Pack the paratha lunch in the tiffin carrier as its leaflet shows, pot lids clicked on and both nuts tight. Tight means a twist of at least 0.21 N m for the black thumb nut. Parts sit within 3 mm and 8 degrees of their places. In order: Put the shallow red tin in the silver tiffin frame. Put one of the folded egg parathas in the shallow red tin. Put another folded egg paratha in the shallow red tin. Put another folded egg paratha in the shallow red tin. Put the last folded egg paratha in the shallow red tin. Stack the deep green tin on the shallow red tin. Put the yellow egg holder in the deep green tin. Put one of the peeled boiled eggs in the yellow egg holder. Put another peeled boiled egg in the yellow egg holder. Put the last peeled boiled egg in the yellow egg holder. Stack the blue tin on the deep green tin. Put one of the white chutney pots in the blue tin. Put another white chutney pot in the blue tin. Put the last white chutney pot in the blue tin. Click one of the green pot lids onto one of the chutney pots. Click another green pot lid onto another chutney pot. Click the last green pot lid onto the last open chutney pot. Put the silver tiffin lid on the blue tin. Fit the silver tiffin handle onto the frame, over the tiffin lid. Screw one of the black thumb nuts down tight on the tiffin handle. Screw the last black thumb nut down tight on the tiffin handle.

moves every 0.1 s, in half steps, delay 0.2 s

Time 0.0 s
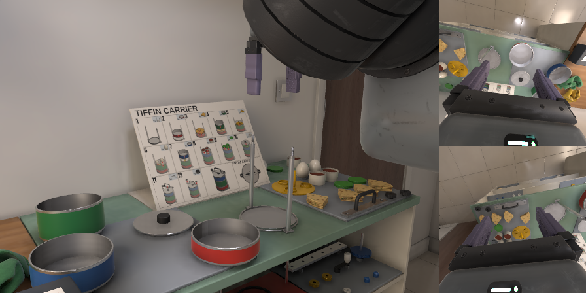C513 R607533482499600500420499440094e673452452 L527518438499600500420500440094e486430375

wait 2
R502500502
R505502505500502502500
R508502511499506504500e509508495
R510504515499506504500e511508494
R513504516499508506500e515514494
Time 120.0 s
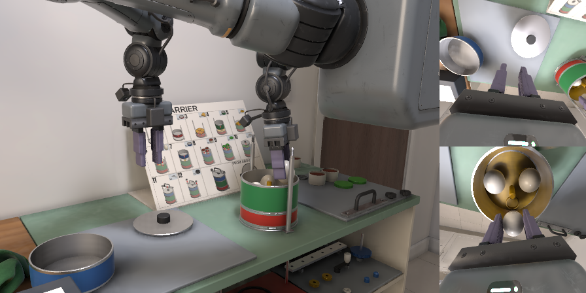C513 R541575480515599494540499592042e572473536 L462558453501600500581499559028e446471385

R502534502
R502532500
R500528500
R500524500
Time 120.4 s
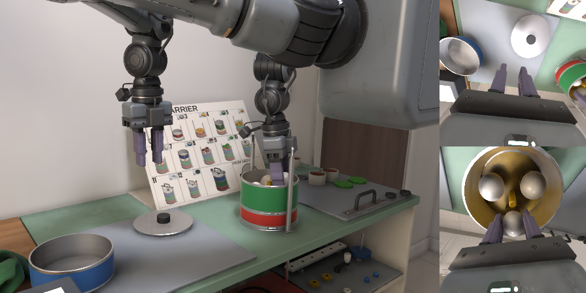C513 R541583480515599494540499592042e570479535 L462558453501600500581499559028e446471385

R500518500
R498512500
R498508500500500500507
hold
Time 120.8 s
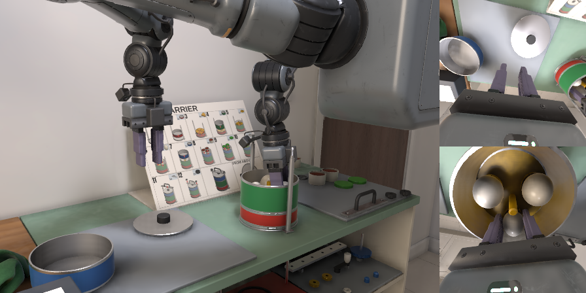C513 R541588480515599494540499592042e569482535 L462558453501600500581499559028e446471385

R500506500
hold
hold
hold
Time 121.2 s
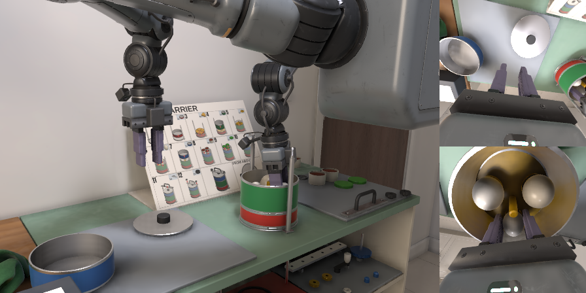C513 R541588480515599494540499592045e569482535 L462558453501600500581499559028e446471385

hold
hold
hold
R500486500
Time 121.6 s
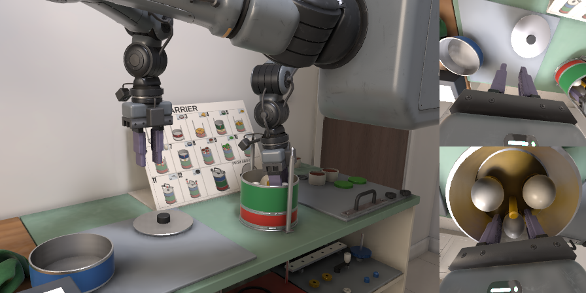C513 R541589480515599494540499592049e569482535 L462558453501600500581499559028e446471385

R500472500
R500460502
R500450502
R504438501
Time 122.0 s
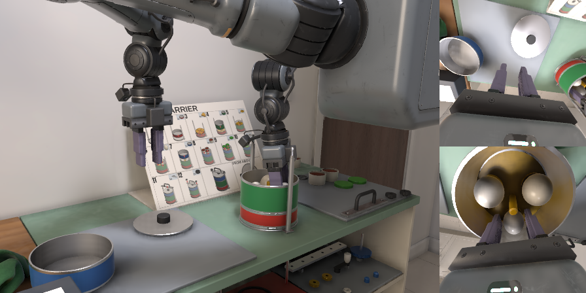C513 R541584480515599494540499592049e570479536 L462558453501600500581499559028e446471385

R509434509500500500503e524450509
R532448528500500502500
R555468544501502504506
R569486557503504506500
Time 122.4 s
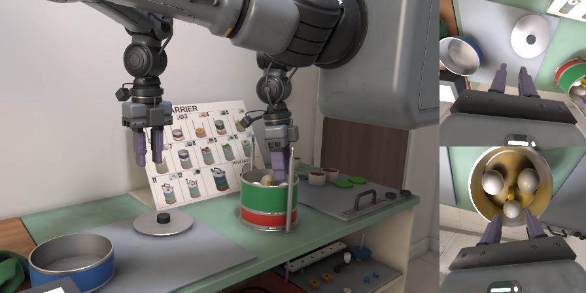C513 R542571482514599495540499592049e577469539 L462558453501600500581499559028e446470385

R570494562503504506508
R563500570503502504500
R556506577503502504500e596494534
R541508585503504504500
